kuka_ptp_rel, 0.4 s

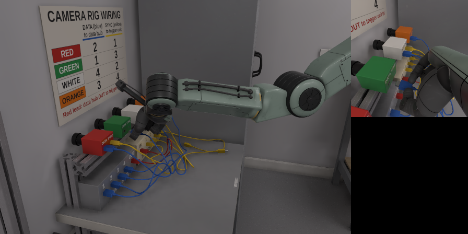R joints -46 51 49 -49 -96 126, 721 396 161, 52 10 -85, 23 -97 2, 4, tips 23 39 128, 25 70 131, 8 54 76, -13 52 68. Torso joints 631. Camera 197 963 512, 53 -77 -36, -83 -56 0

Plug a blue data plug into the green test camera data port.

PTP_REL {A1 0.30, A2 1.65, A3 -3.65, A4 0.16, A5 1.54, A6 1.28}
GRIP(0.0)
SET_thumb({thumb_x 0.0, thumb_y 0.2, thumb_z 1.2})
SET_index({index_x 0.3, index_y 0.6, index_z 0.5})
